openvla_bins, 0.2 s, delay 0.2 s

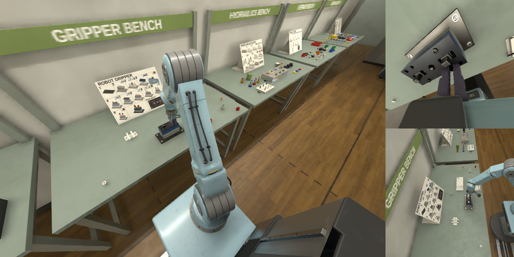R -121 -32 808, -1 68 73, 97 -18 18, 7. Base. Camera 664, 0 -68 -73

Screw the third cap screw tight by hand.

127 128 128 128 105 103 76 128 128 128
